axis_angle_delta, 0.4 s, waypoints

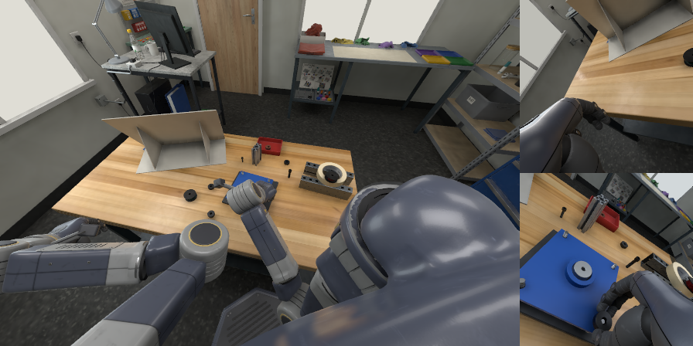R 400 -206 865, 1 1 -100, 57 -82 0, 20, tips 14 28 125, 24 62 125, 6 63 125, -10 42 56, -22 41 51. L 462 260 942, 0 0 -100, -100 0 0, 73, tips 15 -3 125, 24 -91 126, 6 -91 126, -10 -40 66, -21 -39 60. Base. Head -30 50. Camera 100 -38 1438, 56 -32 -76, -50 -87 0

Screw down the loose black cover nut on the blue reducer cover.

right position: -0.1 -0.1 0.1; rotation: -0.01 0.02 -1.00 31.8; gripper: 0.5; thumb: 0.3 2.1 -0.6; index: -0.1 -0.7 -0.1; middle: 0.1 -0.9 -0.3; ring: 0.0 0.0 0.0; little: 0.0 0.0 0.0
left position: 0.0 0.0 0.0; gripper: 7.3; thumb: 0.0 0.1 0.0; index: 0.0 0.0 0.0; middle: 0.0 0.0 0.0; ring: 0.0 0.0 0.0; little: 0.0 0.0 0.0
base: 0.0 0.0 0.0
